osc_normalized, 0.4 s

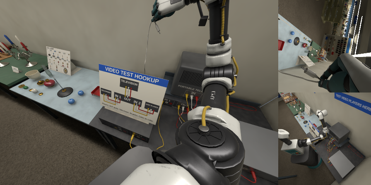R 455 -459 590, 83 -17 -53, 21 98 3, 0, tips 15 41 126, 16 55 126, 7 44 63, -10 43 56, -22 42 51. Base. Head -38 45. Camera 66 -56 669, 53 -43 -73, -62 -79 1

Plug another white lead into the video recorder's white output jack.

[-0.061, 0.002, 0.276, 0.076, -0.171, -0.010, 0.99, 0.000, 0.000, 0.000, 0.000, 0.000, 0.000, 0.000, 0.000, 0.000, 0.000, 0.000, 0.000, 0.000, 0.000, 0.000, 0.000, 0.000, 0.000, 0.000, 0.000]
